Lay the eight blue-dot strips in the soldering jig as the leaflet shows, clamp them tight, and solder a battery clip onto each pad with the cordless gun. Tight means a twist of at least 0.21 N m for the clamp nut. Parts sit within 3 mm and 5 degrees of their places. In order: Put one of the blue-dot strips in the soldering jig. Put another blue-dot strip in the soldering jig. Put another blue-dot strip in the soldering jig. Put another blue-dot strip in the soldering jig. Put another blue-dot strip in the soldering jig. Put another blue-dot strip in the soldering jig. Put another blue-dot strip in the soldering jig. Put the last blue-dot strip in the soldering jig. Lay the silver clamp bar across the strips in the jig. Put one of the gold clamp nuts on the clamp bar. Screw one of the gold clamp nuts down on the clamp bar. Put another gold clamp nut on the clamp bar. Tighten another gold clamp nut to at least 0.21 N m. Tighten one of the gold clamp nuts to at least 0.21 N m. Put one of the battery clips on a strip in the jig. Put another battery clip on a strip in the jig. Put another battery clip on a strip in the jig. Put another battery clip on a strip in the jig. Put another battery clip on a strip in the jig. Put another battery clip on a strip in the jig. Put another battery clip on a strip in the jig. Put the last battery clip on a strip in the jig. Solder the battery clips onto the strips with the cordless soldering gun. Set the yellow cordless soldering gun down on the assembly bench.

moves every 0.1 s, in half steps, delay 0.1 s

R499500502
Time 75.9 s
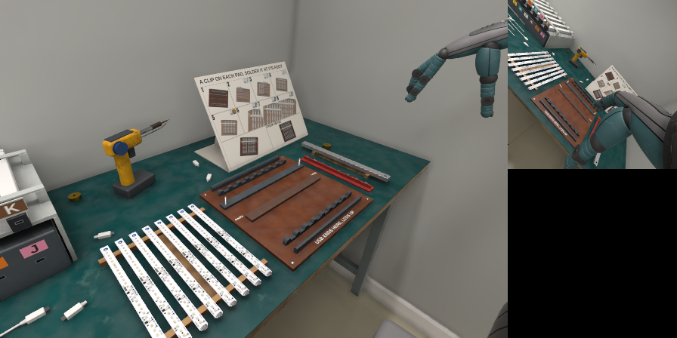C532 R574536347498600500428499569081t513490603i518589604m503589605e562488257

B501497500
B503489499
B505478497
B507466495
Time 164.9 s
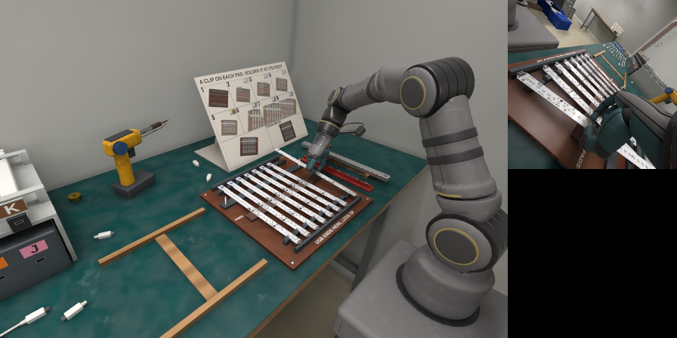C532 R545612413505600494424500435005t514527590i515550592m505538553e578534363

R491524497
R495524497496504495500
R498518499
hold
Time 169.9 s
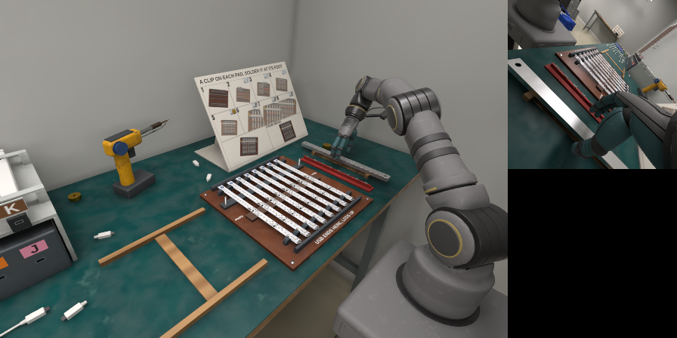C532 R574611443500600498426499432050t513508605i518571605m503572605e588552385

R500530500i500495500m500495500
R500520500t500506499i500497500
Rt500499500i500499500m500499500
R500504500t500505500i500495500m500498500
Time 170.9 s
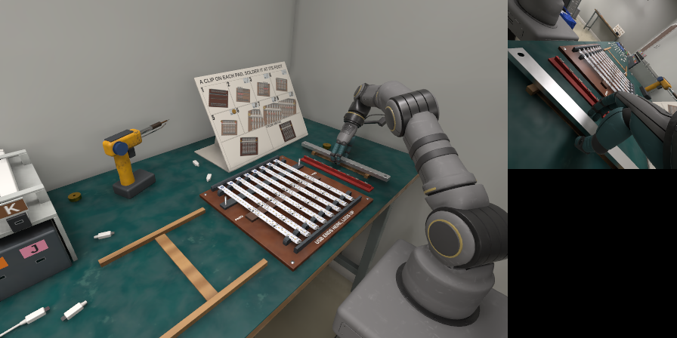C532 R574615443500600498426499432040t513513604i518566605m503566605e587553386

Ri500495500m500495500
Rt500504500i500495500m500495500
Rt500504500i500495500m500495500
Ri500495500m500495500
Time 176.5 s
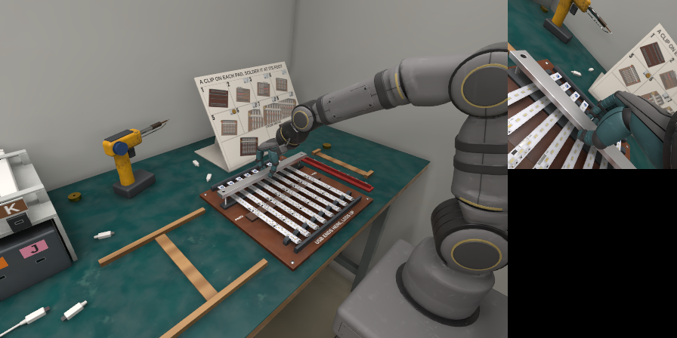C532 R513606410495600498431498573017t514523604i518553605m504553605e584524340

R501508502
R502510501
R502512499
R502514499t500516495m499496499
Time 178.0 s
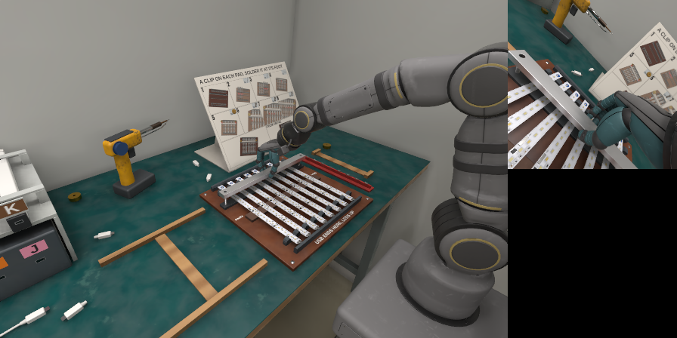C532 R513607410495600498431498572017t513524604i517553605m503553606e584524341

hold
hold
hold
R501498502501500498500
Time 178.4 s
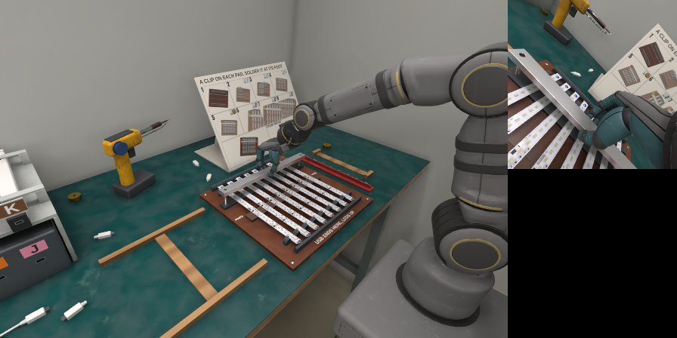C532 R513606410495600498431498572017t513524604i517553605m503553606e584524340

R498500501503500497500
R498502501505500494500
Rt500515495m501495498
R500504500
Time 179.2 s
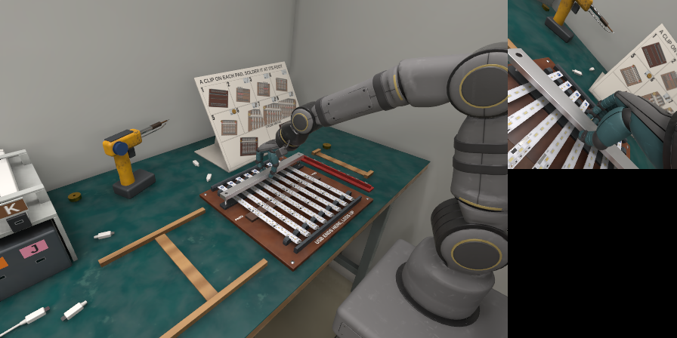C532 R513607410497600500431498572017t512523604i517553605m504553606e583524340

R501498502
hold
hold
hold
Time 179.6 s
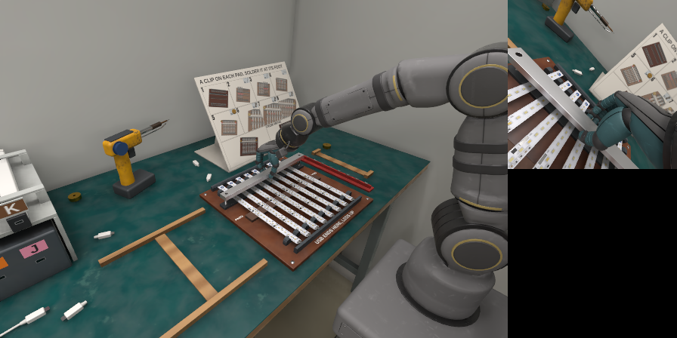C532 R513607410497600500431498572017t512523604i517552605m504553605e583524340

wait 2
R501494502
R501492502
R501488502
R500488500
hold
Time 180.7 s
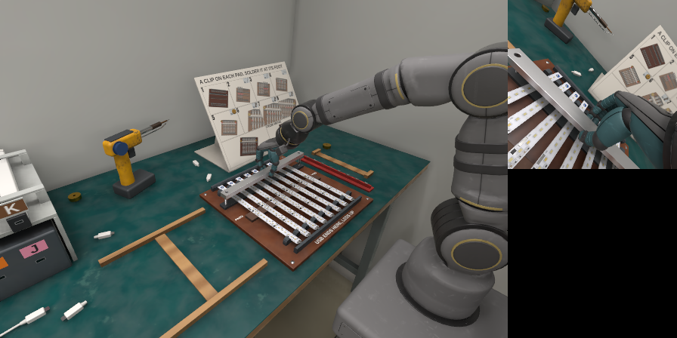C532 R513606410497600500431498572017t512523604i517552605m504553605e584524340

R501500502501506502500t502516496
R501502502
R500504500500506500500
R500506500
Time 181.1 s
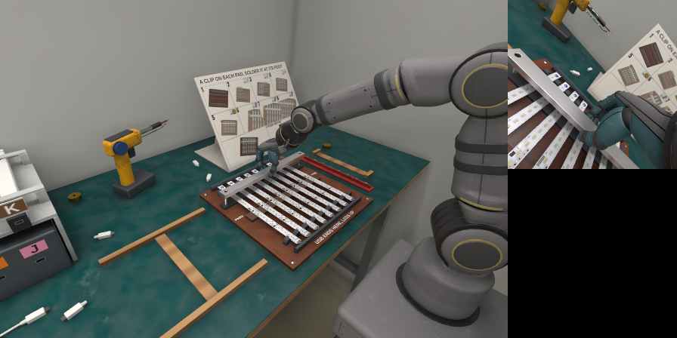C532 R513606411497600500433497574017t513523604i518552605m504553605e583524340

R500508500
R501510502
R501512502
R501514502
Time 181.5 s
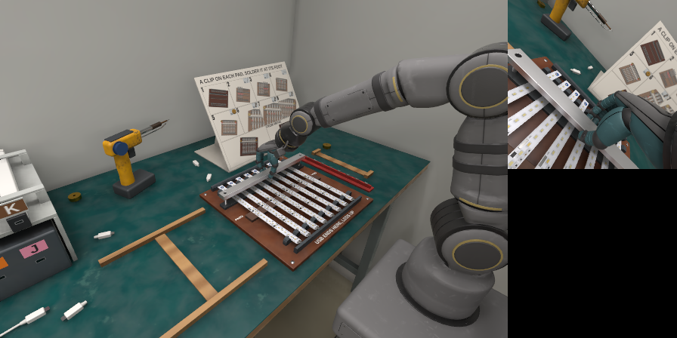C532 R513608410497600500433498575017t513523604i518552605m504553605e583524340

R500514500
R502516499
R502514499
R500514500
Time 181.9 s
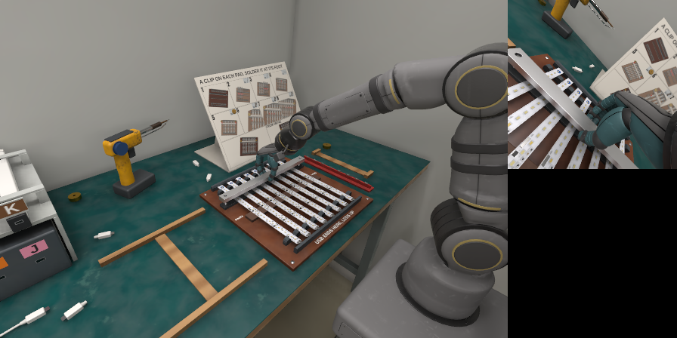C532 R513610410497600500433498575017t513523604i518552605m504553605e582525341

R501514502
R501512502
R501508502
R500504500
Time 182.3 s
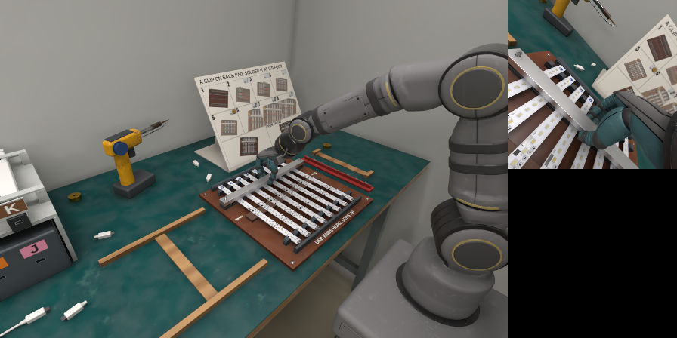C532 R513612410497600500433498575017t513523604i518552605m504553605e581525341

hold
R501498502
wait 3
Rt503517495i500490497
hold
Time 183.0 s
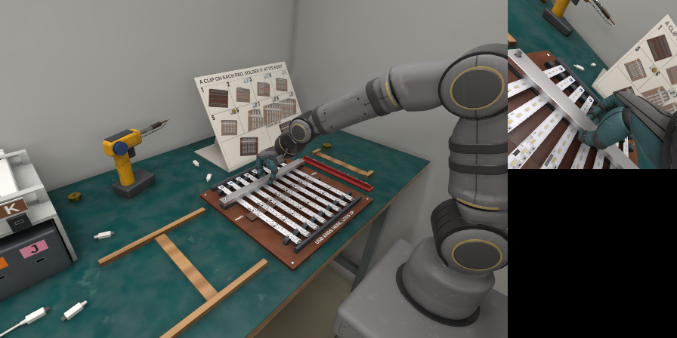C532 R513612410497600500433498575017t513523604i518552605m504553605e581525341

R500500500
R500502500
R500504500
hold
R502504499500500500500
hold
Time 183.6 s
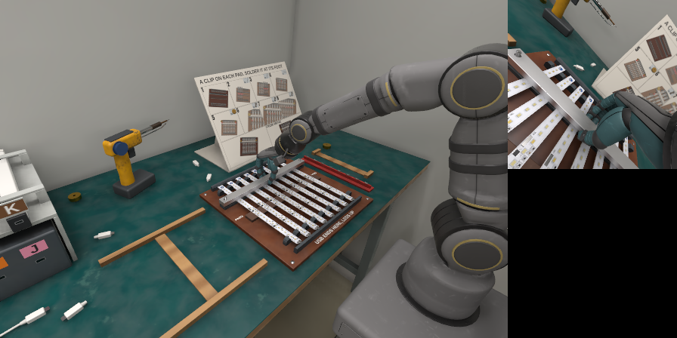C532 R513612411497600501433497575017t513523604i518552605m504553605e581525341

hold
hold
R501498502500500500500
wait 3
R500500500t501512497i499493498m500496499
Rt500503499i500498499m500499499
Rt500499500i500501500m500501500
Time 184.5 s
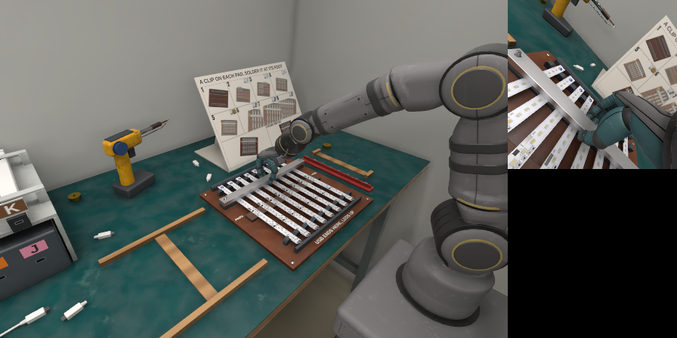C532 R513612411497600501433497575018t513523605i518553605m504553606e581525341

Rt500499500i500501500m500502500
Rt500499500i500502500m500502500
Rt500498500i500503500m500503500
Rt500494500i500508500m500507500
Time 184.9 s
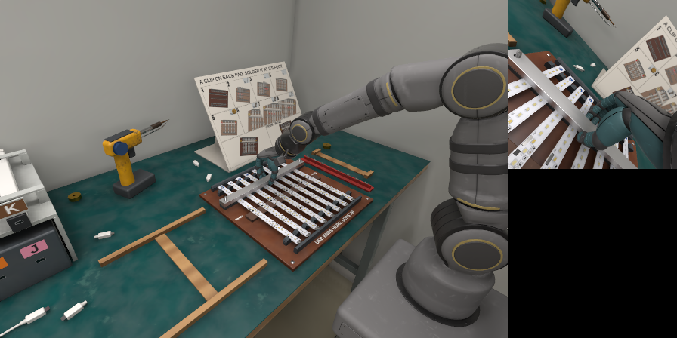C532 R513612410497600501433497575022t513520605i518555605m504556605e581525341

R501500502t500492500i500512500m500508500
Rt500495500i499512500
Rt500498500i499505500
Ri500499500
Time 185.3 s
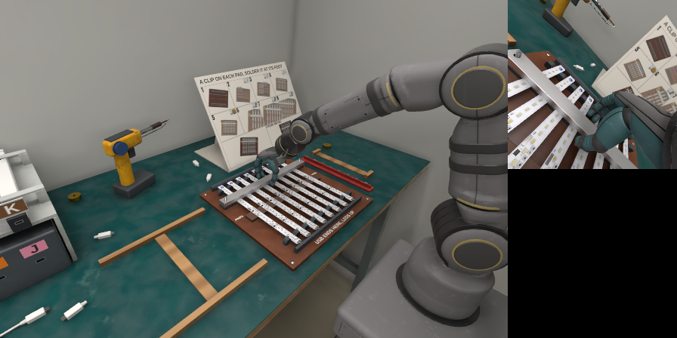C532 R513612410497600501433497575038t513514605i518567605m504563605e581525341

hold
R501496502
R500484500i500499500
R504468505
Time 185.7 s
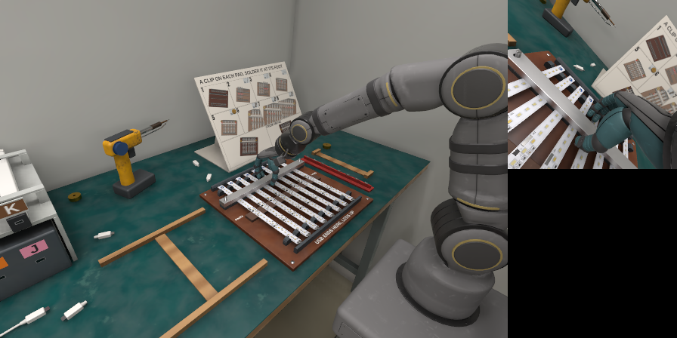C532 R513612411497600501433497575037t513514605i518564605m504563605e581525341

R518448520
R539438541499502498500
R564448569499506498500
R586468591
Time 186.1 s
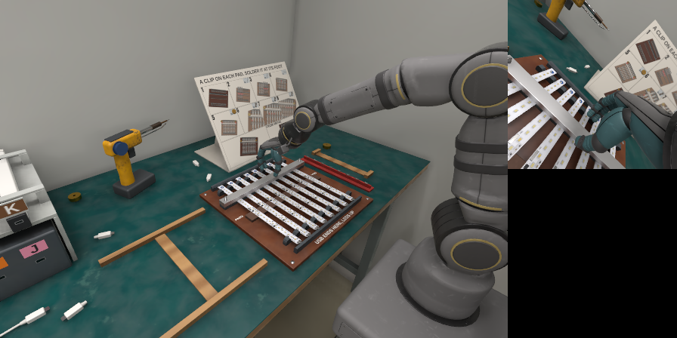C532 R518604415497600501434497575036t513514605i518564605m504563605e585524340

R598488606500508500500
R603498613498508501500
R605500615500508500500
R606500617500508500500
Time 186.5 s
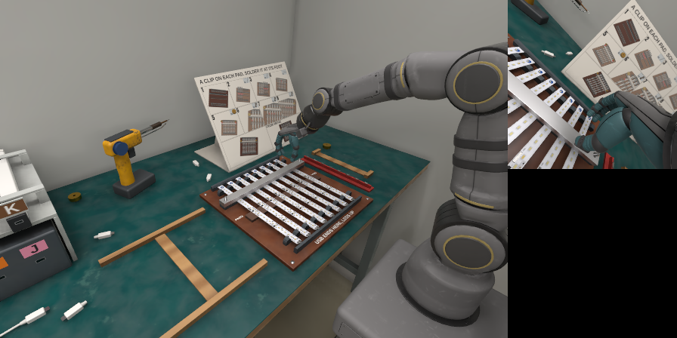C532 R533602431497600500437498578036t513514605i518564605m504563605e585525345

R607500614500508500500
R607500614500508500500
R607500614500508500500
R608500616500508500500
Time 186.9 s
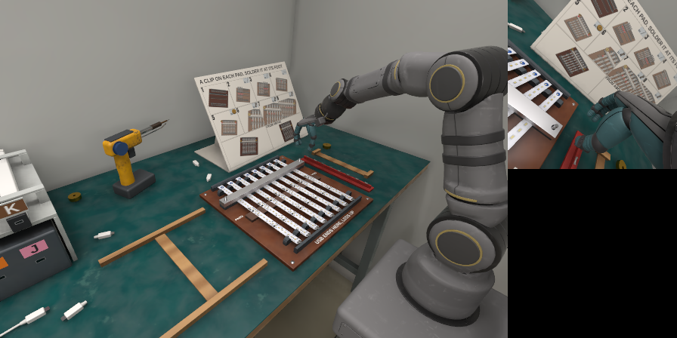C532 R549602449497600500441499580036t513514605i518564605m504563605e584528354

R606500617502508499500
R605504615502508499500
R598510606502508499500
R586520591500508500500
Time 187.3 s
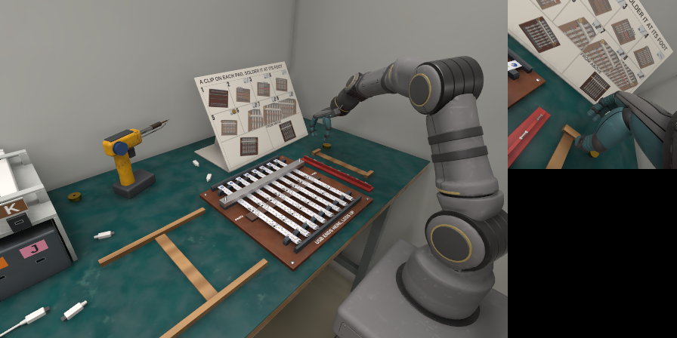C532 R566603466498600500444499583036t513514605i518564605m504563605e585535367

R561532563
R536538537
R515530516
hold
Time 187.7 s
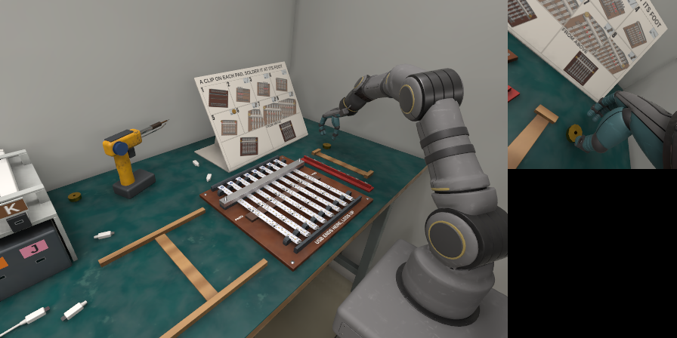C532 R573608474498600500446499584036t513514605i518564605m504563605e586540375

hold
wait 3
Rt500499500i500502500m500499499
R500500500t500494501i499508501m500490494
Rt500485501i497517501m500479481
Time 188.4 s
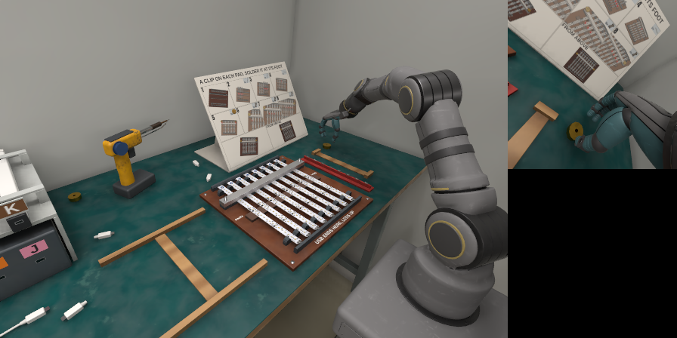C532 R574608475498600500446499584037t513514605i518565606m504563605e586540375

Rt500478499i496521499m501475465
Rt500481498i496517497m502483467
hold
Rm500499490
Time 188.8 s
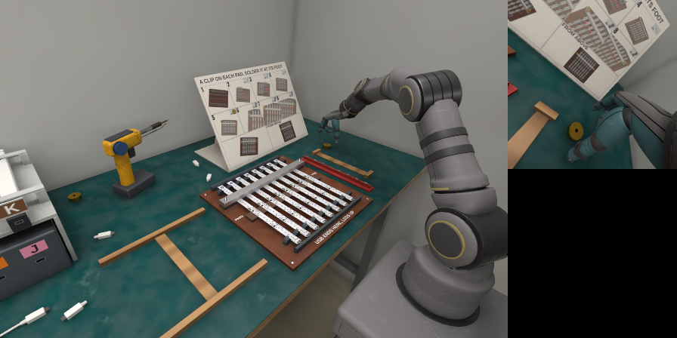C532 R574608475498600500446499584056t513493604i514586605m505537570e586540375

Rm500500495
hold
Rt500499500
hold
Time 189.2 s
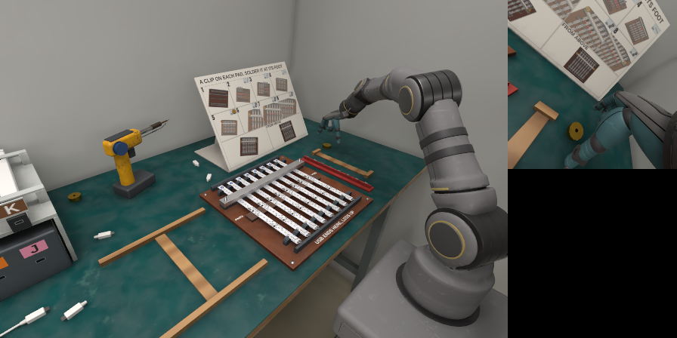C532 R574608475498600500446499584059t513490603i513586605m505537563e586540375

Rt500505501i500498500
R500502500t500511501i500492500
R499506498t500513501i500488500
R499514496t500511500
R499520496t500509499i500491499
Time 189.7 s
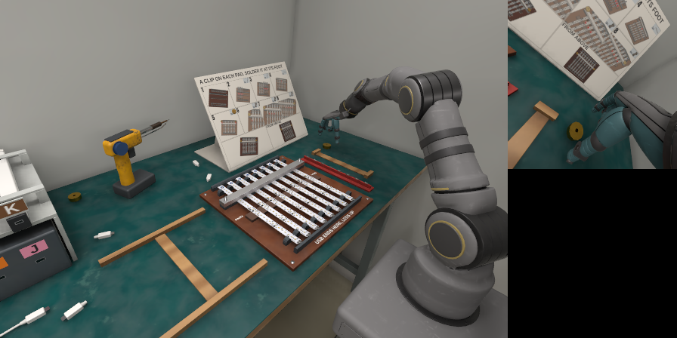C532 R574609475498600500446499584045t513499605i513578606m505537563e586540375

R501524496t500509500
R501526498t500505500i500494500
R501528498t500504500
R500526500t500501500
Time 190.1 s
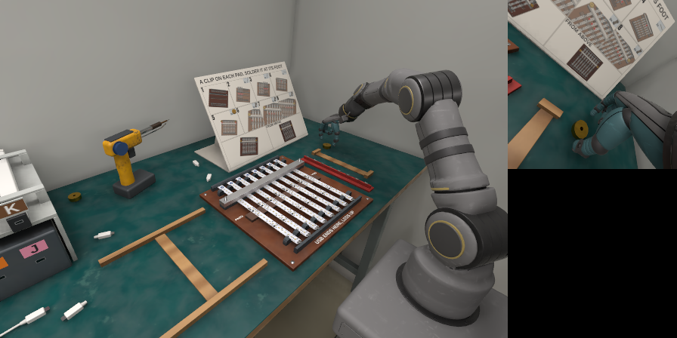C532 R573613474498600500446499584031t513509605i513568605m505537563e587541376

R500520500t501512499i501487499m500500498
R500514500t500501500i499500500m500500499
R500508500
Rm500500501
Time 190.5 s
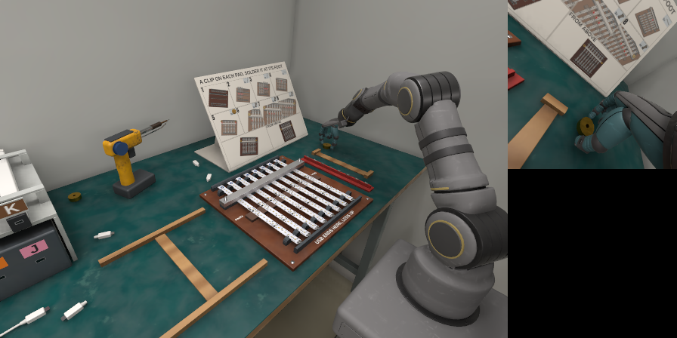C532 R574616474498600500446499584022t513515604i513562605m505537562e587541376

Ri500503500
hold
hold
Rt500505500i500495500
Rt500506500
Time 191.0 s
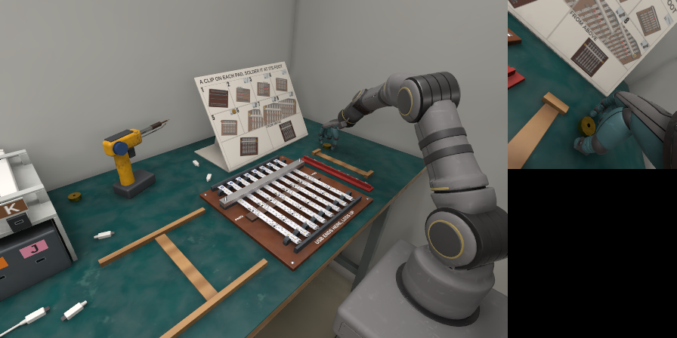C532 R574616474498600500446499584027t513512605i513566605m505537562e587541376

hold
Rt500505500i500495500
Rt500504500
Rt500504500i500496500
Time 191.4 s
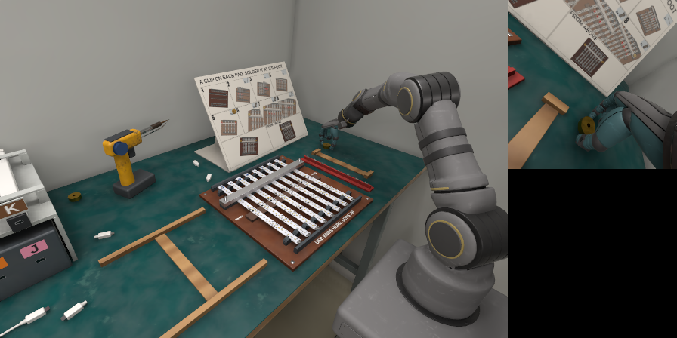C532 R574616474498600500446499584017t513518605i513560605m505537562e587541376

Rt500504500i500495500
Rt500505500
Rt500501500i500499500
Rt500505499i501496499m500500499
Rt500509498i501491498m500500497
Rt501512497i502487497
Ri501488497m500500497
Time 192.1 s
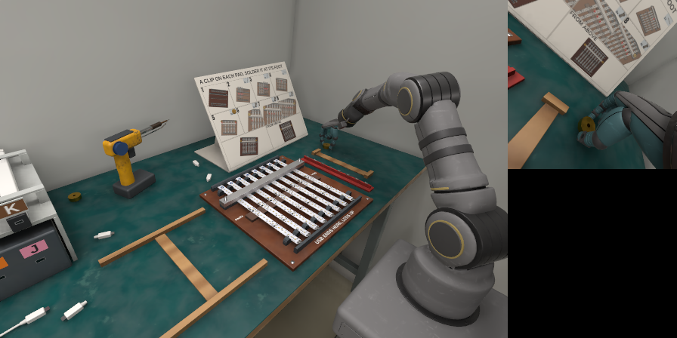C532 R574616474498600500446499584013t513522605i513558605m505537560e587541376

Rt501513497i501487497m500500497
R500494500
R500480500m500500497
R500460500
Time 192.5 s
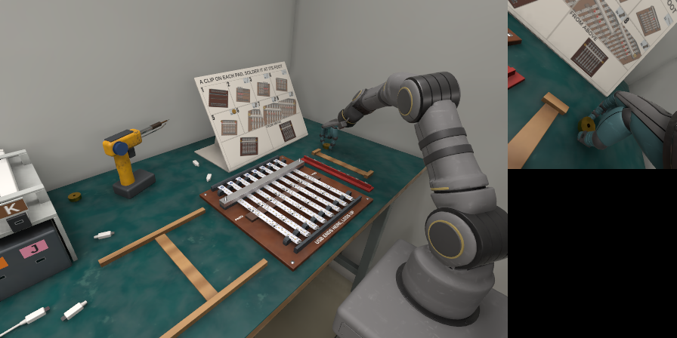C532 R574616474498600500446499584012t513522605i512557605m505537557e587541376

R498432499
R488416489500496500500m500500498
R471418465500486500500e491468461
R448434438500476500500
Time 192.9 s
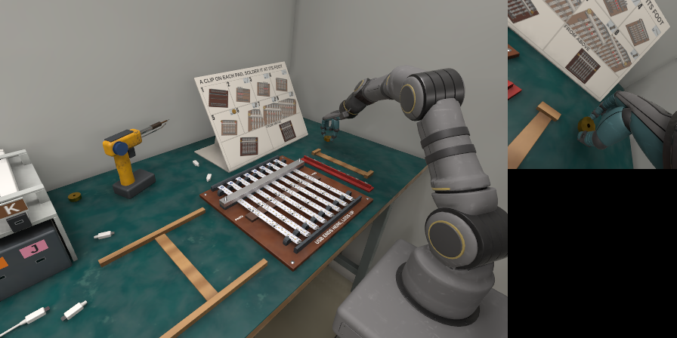C532 R572605472498600500445499583012t513522605i512557605m505537555e586538373

R429460415500466500500m500501498
R418480399500462500500
R412492393500458500500
R409498389499458498500
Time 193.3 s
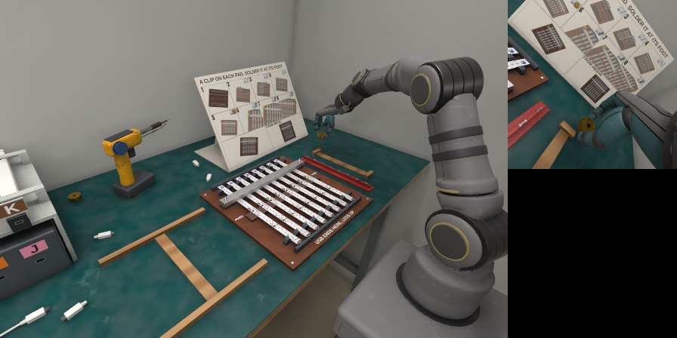C532 R560600459498600500430498572013t513522605i512557605m505538553e586531363

R409498389498456499500
R410500393498458501500
R419506403498462501500
R434514419498468501500
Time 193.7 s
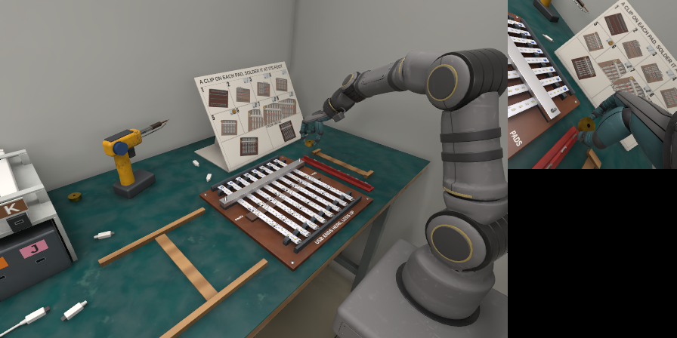C532 R546600442498600500416498554013t513522605i512557605m505538553e587527355

R454524445498478501500
R476526469
R490522486
R497512497500498500500
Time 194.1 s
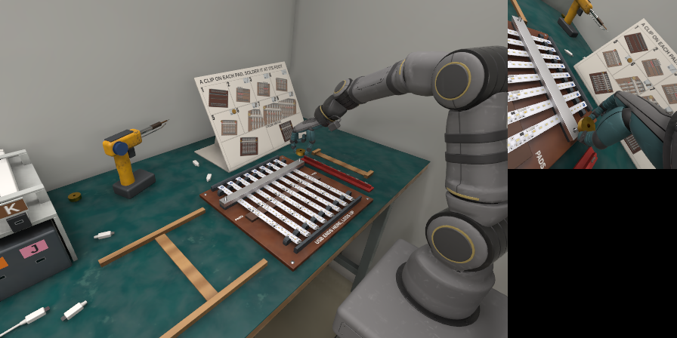C532 R540604435498600499411499546013t513522605i512557605m505538553e586527353

hold
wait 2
R501500502
R499504502
R499506504502500501500
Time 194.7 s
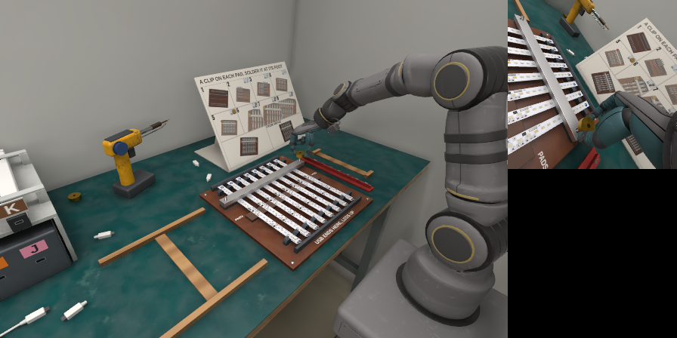C532 R540604435498600499411499546013t513522605i512557605m505538553e586527353

R499506504
R501506502
R501508502
R500508500
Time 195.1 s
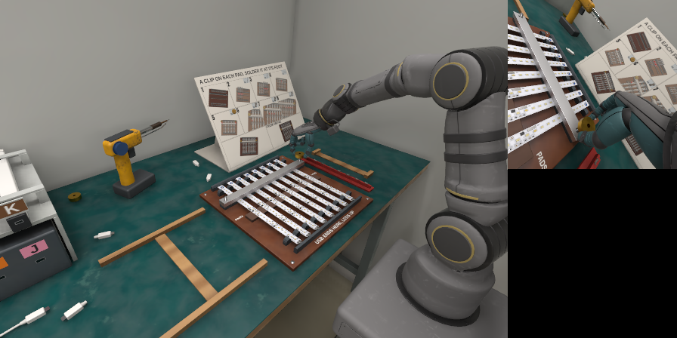C532 R539605436497600500411498546013t513522605i512557605m505538553e586527353

R501510502
R500512500
R500498500
R500498500
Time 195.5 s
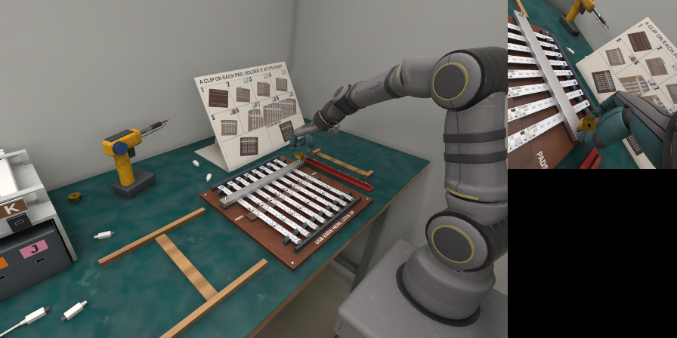C532 R539606436497600501411497546013t513522605i512557605m505538553e586527354

hold
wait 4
R500500500
hold
R501498498
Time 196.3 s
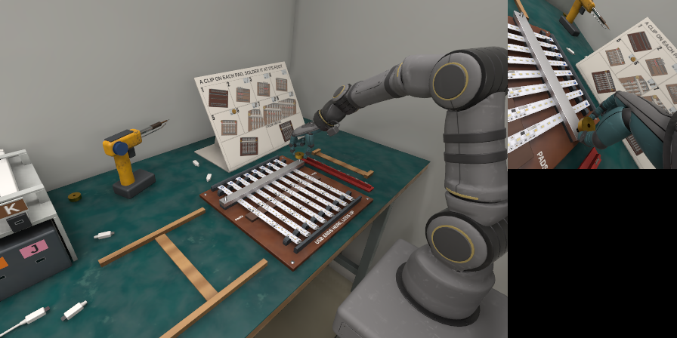C532 R539606436497600500411498546013t513522605i512557605m505538553e586527354

hold
R500500500
R501502502t500513496
R501504502
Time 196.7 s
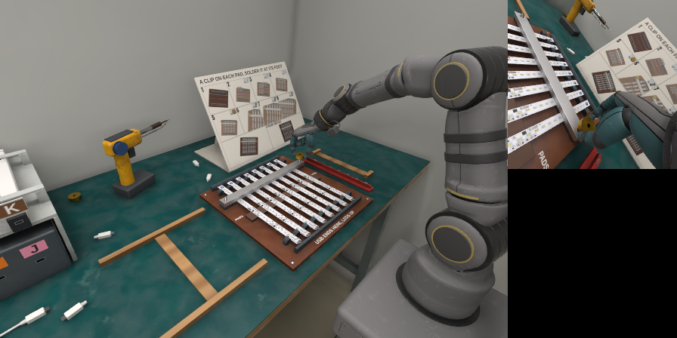C532 R540606435497600500411498546013t513522605i512557605m505538553e586527353

R500506500
R500508500
R500510500
R501508502
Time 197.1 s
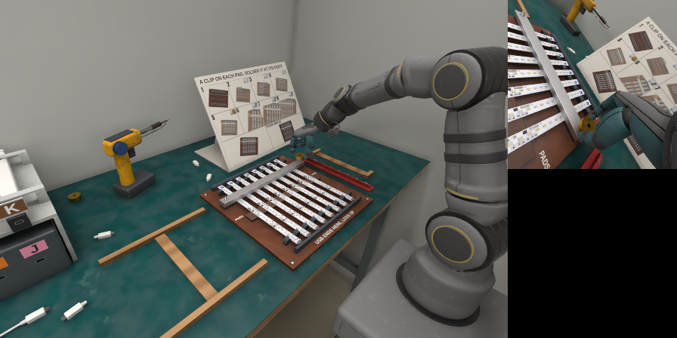C532 R540607435497600500411498546013t512522604i512557605m505538553e586527354

R499508502
hold
hold
R501500502
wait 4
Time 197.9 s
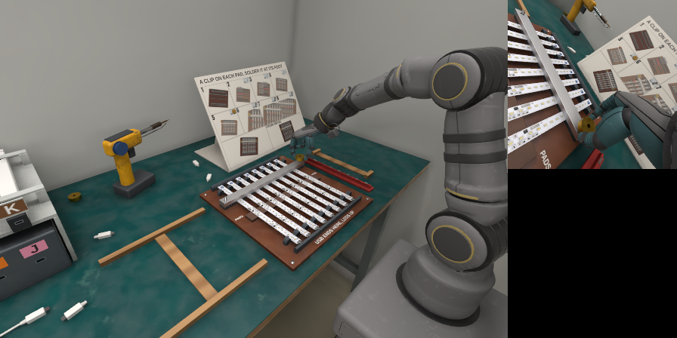C532 R540607435497600500411497546016t512519605i512558606m505538553e586527354

hold
Rt500507499i501494499
Rt499500500i500499500
Rt500499500i500501500
Rt500498500i500502500
Rt500498500i500502500
Rt500497500i500503500
Rt500492500i500508500m500499503
Rt500490500i500511500m500500505
Rm500500505
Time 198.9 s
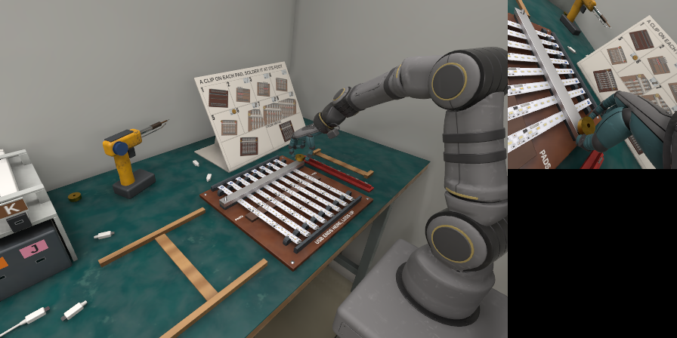C532 R540607436497600500411498546023t512515605i512563606m505537554e586527354

Rm500500505
Rm500500504
Rm500499504
R502500499
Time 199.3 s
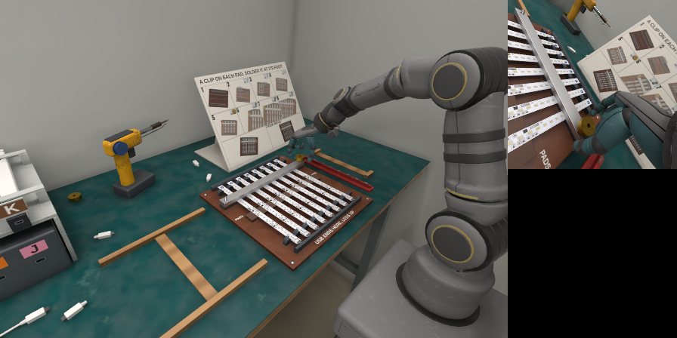C532 R540607436497600500411498546033t512508605i512570606m505537561e586527354

R505500496
R511502495499500498500
R517502493
R519502492498500499500
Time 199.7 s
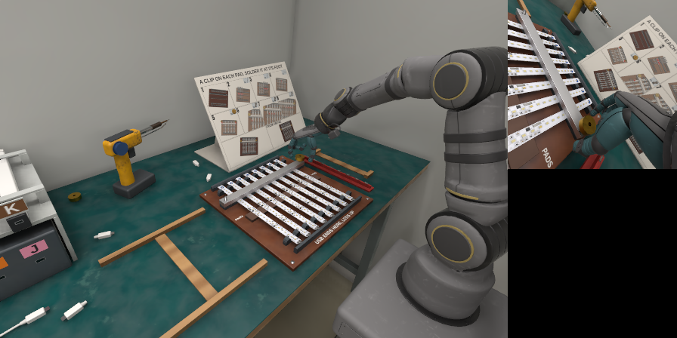C532 R541608435498600500411498546032t512508605i512570606m505536562e587527353

R517502493
R516502497
R521502506
R527502513
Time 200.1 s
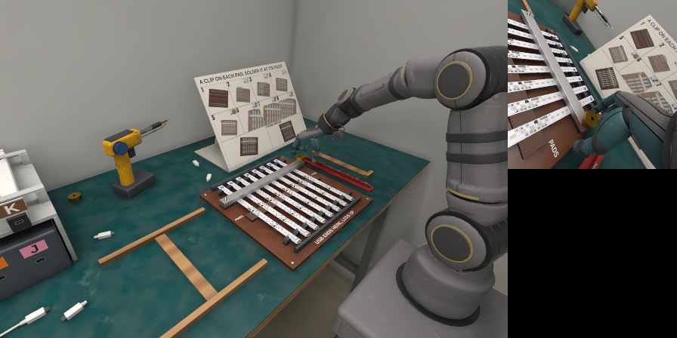C532 R543608434498600499411498546034t512508605i512573606m505536562e587526353

R531500514
R530500510i500495500
R528500502i501493500
R523500493i501492500
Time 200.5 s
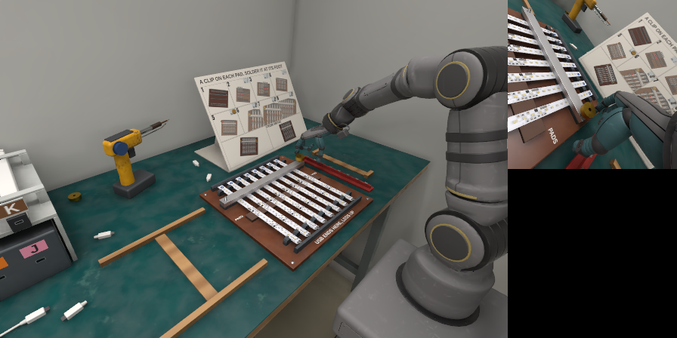C532 R547608436498600499411499546035t512508605i512575605m505536562e588527354

R518500484i501492500
R509500474i501492500
R501500468
R492500465i503494500
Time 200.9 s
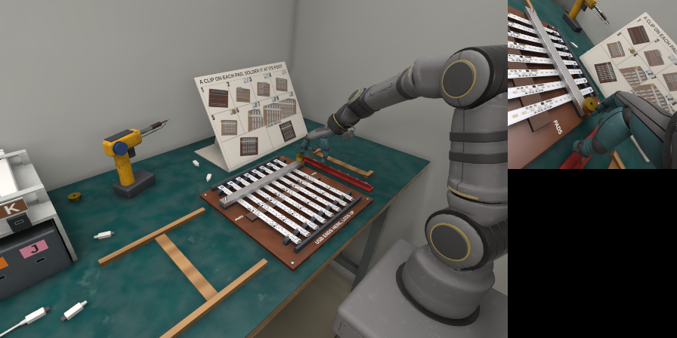C532 R550608434498600500412498547032t512508605i511568605m505536562e590526351

R481500464
R474502470i503502500
R471502479i502507501
R472502490i501510501
